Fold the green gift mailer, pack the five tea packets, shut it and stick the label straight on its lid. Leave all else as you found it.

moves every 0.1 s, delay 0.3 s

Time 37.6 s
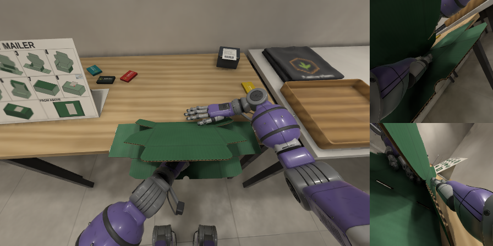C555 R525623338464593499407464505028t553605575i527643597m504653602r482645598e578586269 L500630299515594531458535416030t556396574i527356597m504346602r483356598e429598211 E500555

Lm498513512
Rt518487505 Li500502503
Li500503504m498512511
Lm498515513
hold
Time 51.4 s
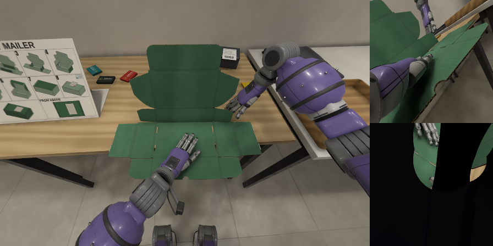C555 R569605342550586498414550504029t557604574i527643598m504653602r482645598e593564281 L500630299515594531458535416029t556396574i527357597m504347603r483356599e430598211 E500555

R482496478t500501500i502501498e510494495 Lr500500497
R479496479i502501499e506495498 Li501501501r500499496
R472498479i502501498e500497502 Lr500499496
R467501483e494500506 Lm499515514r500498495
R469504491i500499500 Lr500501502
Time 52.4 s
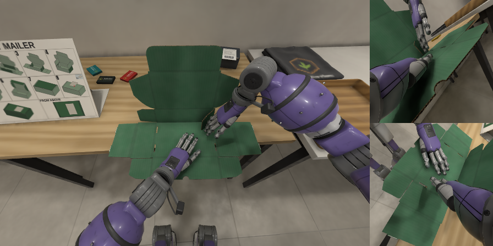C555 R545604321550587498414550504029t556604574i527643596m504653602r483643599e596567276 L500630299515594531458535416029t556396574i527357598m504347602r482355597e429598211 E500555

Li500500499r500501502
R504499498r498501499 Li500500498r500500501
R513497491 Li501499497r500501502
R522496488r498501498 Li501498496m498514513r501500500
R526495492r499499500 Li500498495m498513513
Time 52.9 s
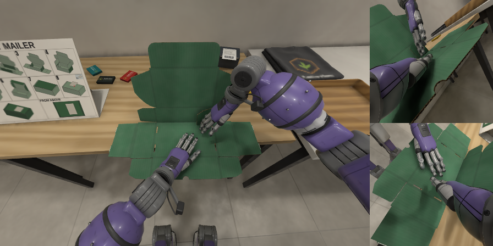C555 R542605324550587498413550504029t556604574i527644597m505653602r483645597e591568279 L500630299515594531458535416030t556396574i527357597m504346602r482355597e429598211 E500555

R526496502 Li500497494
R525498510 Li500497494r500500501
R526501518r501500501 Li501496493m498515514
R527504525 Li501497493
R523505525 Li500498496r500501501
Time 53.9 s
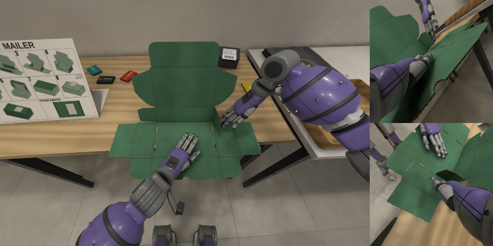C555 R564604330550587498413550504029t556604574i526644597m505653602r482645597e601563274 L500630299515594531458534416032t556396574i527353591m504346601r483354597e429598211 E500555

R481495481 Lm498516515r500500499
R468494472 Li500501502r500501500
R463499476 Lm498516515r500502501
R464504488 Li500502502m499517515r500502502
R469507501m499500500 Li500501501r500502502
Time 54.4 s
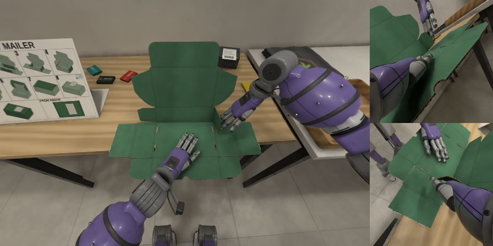C555 R557602324550587498413550504029t556604574i526644597m505653602r482645597e600564274 L500630299515594531458534416030t556396574i527355595m504346601r482354596e429598211 E500555

R476506509r500500499 Li500501501r500502503
R483505513 Li500502502
R489504513r499501498
R495503508 Lr499502502
Lm498517515
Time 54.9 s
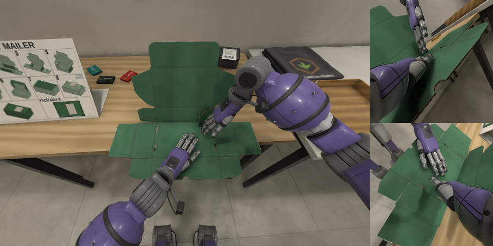C555 R542605323550587498414550504029t556604574i526644597m504653602r483644599e591568279 L500630299515594531458534416030t556396574i527356596m504347601r483355597e429598211 E500555

R500500501 Lr499501502
R503499498r499501499 Lm499517516r500502502
R512497489r499500500 Lr500501502
R521495484 Lr500501501
R526494489 Li499502502r500502502
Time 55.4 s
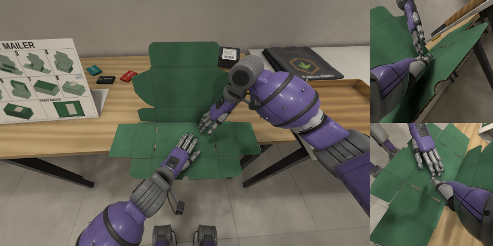C555 R541605325550587498413550504029t556604574i526644597m504653602r483645597e590568280 L500630299515594531458535416030t556396574i527356596m504347602r482355598e429598211 E500555

R527495498r499500501 Lr500501500
R527497507 Lr500502501
R527500515r501500500 Li500502503
R527503523r501500500 Lr500501502
R524505525 Lr500500501
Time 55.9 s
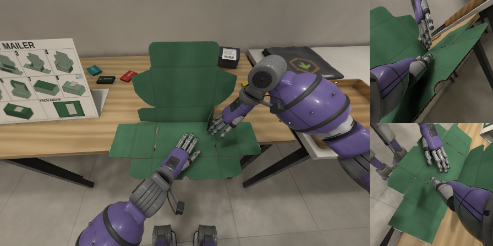C555 R552603321550587498413550504029t556604574i526644597m504653602r482645597e599566274 L500630299515594531458535416030t556396574i527357596m504347602r482355597e429598211 E500555

R513503515 Lr500501502
R504501505 Li500502502
hold
Lm499517515
hold
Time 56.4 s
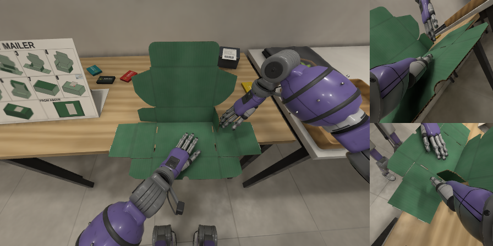C555 R563604329550587498413550504029t556604574i526644597m504653602r482645597e601563274 L500630299515594531458535416030t556396574i527356597m504347602r482355597e429598211 E500555

R500500493
R500499473500499500500
R497497457500498500500 Lm498517515
R488498454500498500500
R484499464499499500500 Le496502512
R489500481 Lr501501501e485500523
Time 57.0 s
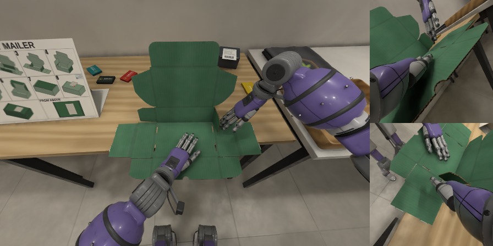C555 R563603322550587499413550503029t556604574i526644597m504653602r482645597e606563268 L500630299515594531458535416029t556396574i527357597m504347602r482355598e429598211 E500555

R496500495 Lm499516515e476497534
Le474495539
Le476493540
L498510500e478491542
Lm499517515e481489543
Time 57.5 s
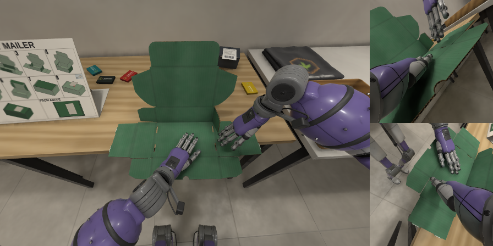C555 R558602310550587499413550502029t556604574i526644597m504653602r482645597e607563265 L500630299515594531458535416030t556396574i527357597m504347602r482355597e421596220 E500555

Le483488543
Lm500517515e486487543
R492501501 L497502499e489487538
R472501502 L498482497e493489530
R457505506 L499468494496499502500e497495516
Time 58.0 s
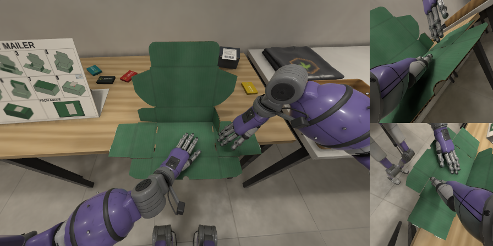C555 R558602310550587499413550502029t556604574i526644597m504653602r482645597e607563265 L500630299515594531458535416030t556396574i526356597m504347602r482355597e413592234 E500555

R458514513 L500470490504497499500i500499499m500511509r500499499e500501497
R470519515 L500481487511495497500m500493494
R486513509 L501489483515494496500m500487489
R496506503 L501492481516494496500i500499499m500487488
R500505500 L501494480517494496500m501491492
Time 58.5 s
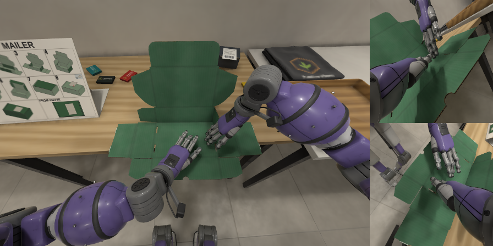C555 R545605312550587499413550502029t556604574i526644597m504653602r482645597e597569272 L500620297514594532459534415021t556396574i527358599m504363616r483356598e409588243 E500555

Rm498501499 L502494480517494495500m501495495
L502493479517495495500e506503475
L502493480517495496500e506502480
Rm497501499 L501494480518494496500m500501500e508503483
L501495480518494495500m500501500
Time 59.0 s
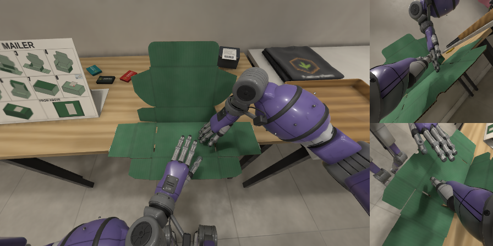C555 R540608315548588499412548502029t556604574i526644597m506653602r482645597e594570274 L500614287516578560473562426030t556396574i527356597m505347603r483355597e411591225 E500555

L501495481517495495500m500501500
Rm497501499 L501496483516495496500m500496494e511506497
L501498484517494496500e514508502
L501501486517494496500e517509504
L501507488517494496500e520509502
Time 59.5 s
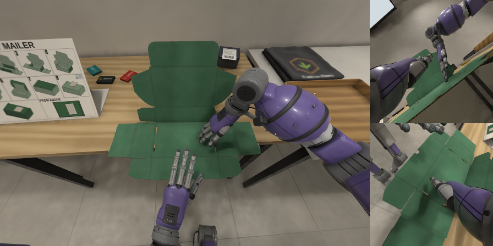C555 R540608315548588499412548502029t556604574i526644597m505653602r482645597e594571274 L501610278514555582485584447027t556396574i527356597m505353609r483355597e416593218 E500555

L501515490517494496500e525511502
L501524495516494496500m500501500
Rm497500500 L501524499514495496500m500497496
L501515501
L500505501
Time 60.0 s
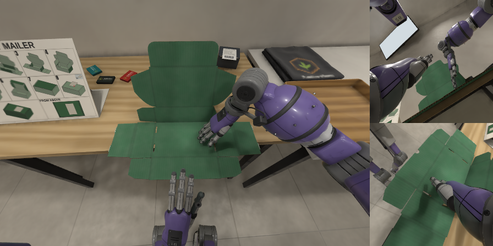C555 R540608315548588499412548502030t556604574i526644597m504654601r482645597e594571274 L501613271508526596496597475028t556396574i527356597m505350606r483355597e427599220 E500555

Rm497499501
hold
Lt501501500i500501501
R501503500500500497500 L500500500500500500500t516514508i499508508m500498497r500505505
Rm498499501 Lt523541526i499515515m501512509r501533520
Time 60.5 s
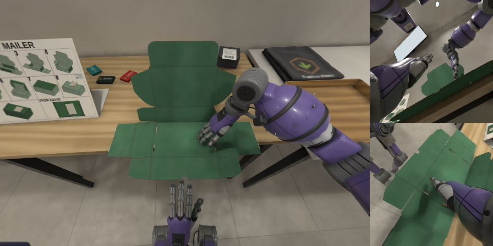C555 R540608315548588499412548502029t556604574i526644597m504654601r482645597e594570274 L501618271505516599500599484028t556396574i527356597m505350606r483355597e432600221 E500555

Lt507571542i498530523m501529516r504583513
Lt467590544i498531520m501536517r507597473
Lt445578527i498523513m501531509r506569453
Lt453550509
Lt472525498
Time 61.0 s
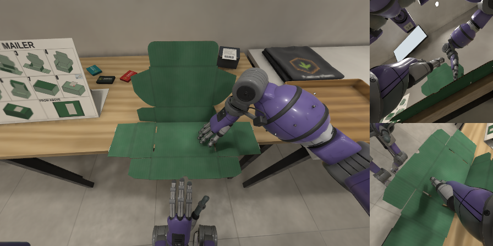C555 R540608315548588500412548501029t556604574i526644597m504654601r482645597e594570274 L501618271505516599500599484049t577431597i526371611m505362616r484391618e432600220 E500555

Rm498499502 Lt488510497r500501493
L500500504t493496500i500505501m500505500r500500494
L499500510t496488501i500510501m500511500
Rm498498502 L498500516t498484501i500512501m500512500
Rm498497503 L498500519t499488500i500512500m500512500
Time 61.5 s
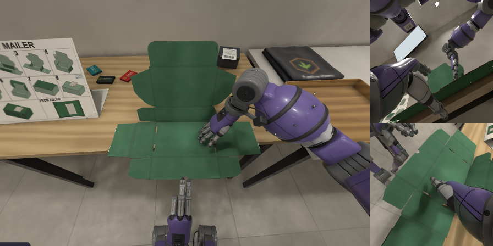C555 R540608315548588500412548501029t556604574i526644597m504654602r482645597e594570274 L501618271505516599500599484096t518511623i524394624m506393625r490460569e432600221 E500555

L498500518t500490500i500512500m500512500
Rm498499501 L499500516t500488500i500511500m500512500
Rm499500500 L499501515t500485500i500512500m500512500
L499501515i500512500m500512500
L499500512t500490500i500512500m500512500
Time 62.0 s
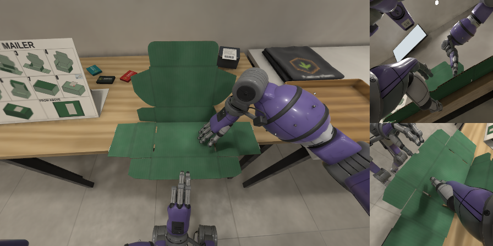C555 R540608315548588500412548501029t556604574i526644597m504653602r482645597e594570274 L501617278505516599500599484068t515494625i524411625m506409625r490460566e431600224 E500555

L499500507t500491500i500512500m500512500
L500500502t500495500i500507500
Lt500494498i500504499m500503499
Rm498499500 Lt500500499i500502500m500501500
Lt500497500i500505500m500504500
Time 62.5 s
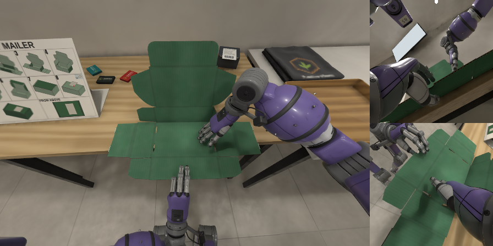C555 R540608315548588500412548501029t556604574i526644597m504654602r482645597e594570274 L500618285505516599500599484033t515477625i524429626m506428625r490460566e431600227 E500555

Lt500499501i500504501m500504501
Rm498498502 Lt500498501i500505500m500505500
Rm498500500 Lt500496500i500506500m500505500
Lt500495500i500506500m500505500
Lt500495500i500506500m500505500
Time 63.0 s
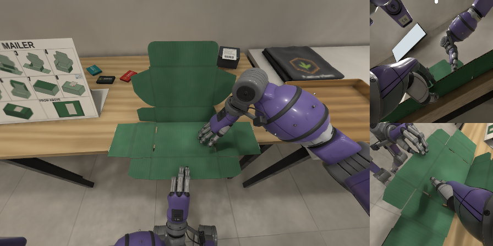C555 R540608315548588500412548501029t556604574i526644597m504654601r482645597e594570274 L500618285505516599500599484020t515471624i524437626m506435625r490460566e431600227 E500555

Lt500496500i500506500m500505500
Lt500495500i500506500m500505500
Rm499500501 Lt500495500i500505500m500505500
Lt500495500i500502499m500505500
Rm499499502 Lt500498500i500503499m500503500
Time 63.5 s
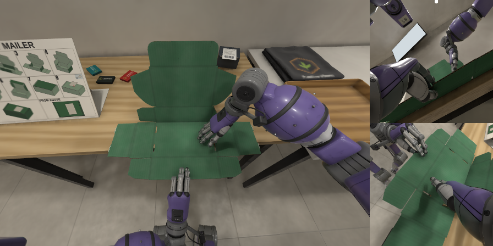C555 R540608315548588500412548501030t556604574i526644597m504654600r482645597e594570274 L500618285505516599500599484008t515466625i524444626m506442625r490460566e431600227 E500555

Rm499498503 Lt501488495i498509496m500505497r500500499
Lt503475489i496513495m499509494r500500497
Lt504467483i495516493m499512492
Rm498499501 Lr500500497
Lt504467484i496517492r500500497
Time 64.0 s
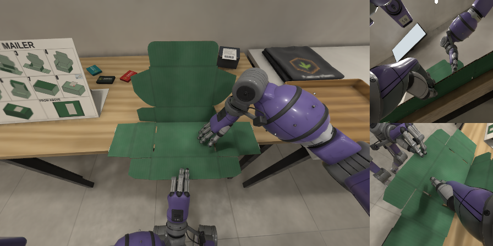C555 R540608315548588500412548502030t556604574i526644597m504654601r482645597e594570274 L500617284505516599500599484000t515463625i524449626m506448625r490460566e431600227 E500555

Lt503468484i494516493
Rm499498502 Lt504467484r500500497
hold
Lr500499497
L500499500497500500500
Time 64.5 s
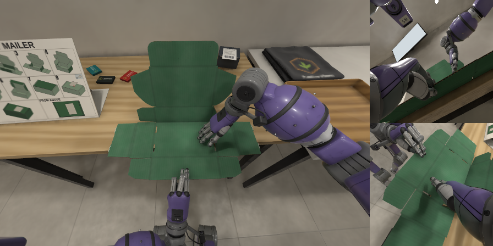C555 R540608315548588500412548502030t556604574i526644597m504654601r482645597e594570274 L500617285505516599500599484000t516462624i524450626m508449624r490460561e431600227 E500555

L500495501489500500500
L500490501483500500500r500499498
Rm499497503 L500488502480500500500
L500488503480500500500
L500489504480500500500
